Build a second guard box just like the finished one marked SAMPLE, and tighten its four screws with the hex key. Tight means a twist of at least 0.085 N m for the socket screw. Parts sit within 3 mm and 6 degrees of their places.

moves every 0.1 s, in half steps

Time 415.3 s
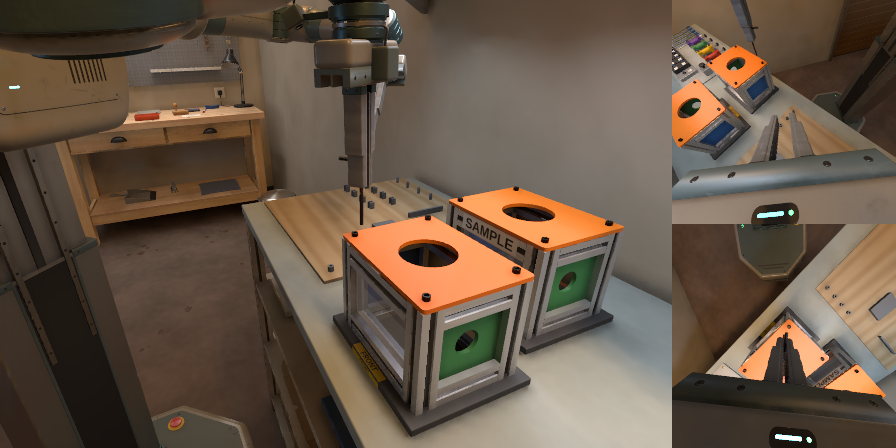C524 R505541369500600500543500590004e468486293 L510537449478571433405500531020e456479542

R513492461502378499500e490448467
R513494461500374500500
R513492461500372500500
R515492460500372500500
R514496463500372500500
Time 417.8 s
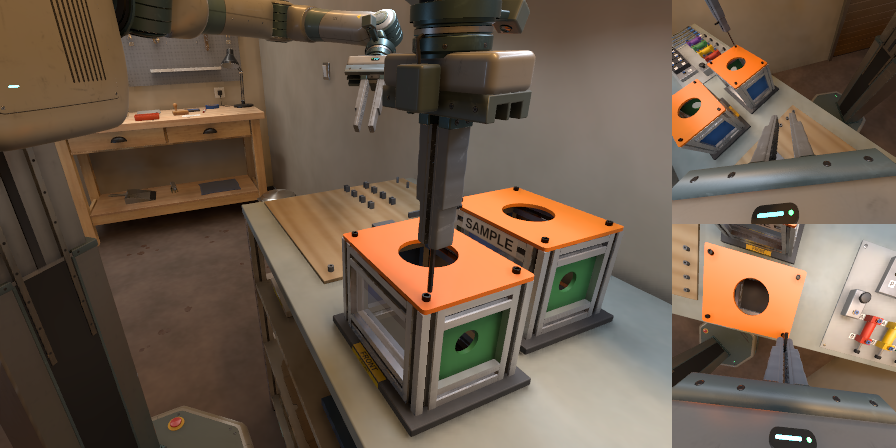C524 R521545332500600500549500413004e459479274 L510537449478571433405500531020e455479542

hold
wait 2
R496500500
R494502501
R491504500
R493504499
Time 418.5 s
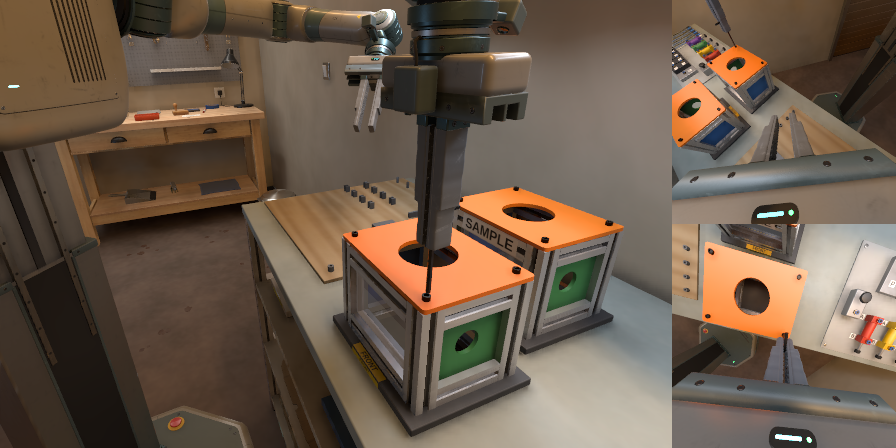C524 R521546333500600500549500413004e458479274 L510537449478571433405500531020e455479542

R497504497500516500500
R497506499500548500500
R499506498500576500500
R497506497500590500500
R498506496500592500500
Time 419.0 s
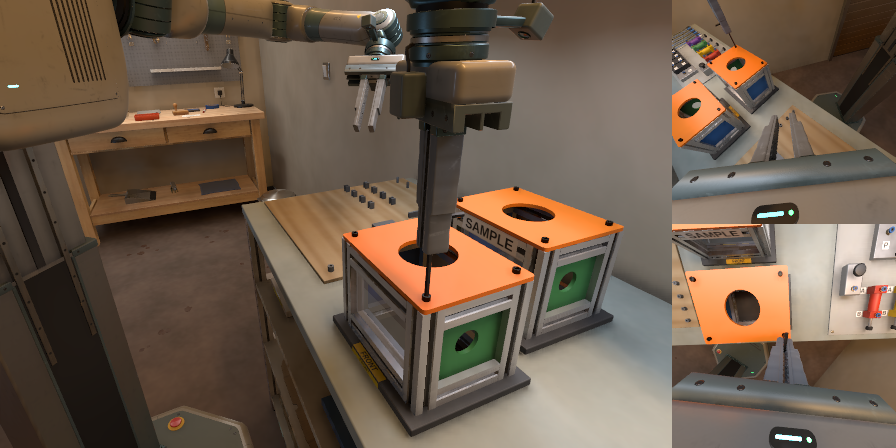C524 R521547332500600500513500401004e458481274 L510537449478571433405500531020e456479542

R497506497499594498500
R497504497500594500500
R496504495502594499500
R496504495502594499500
R497504497500594500500
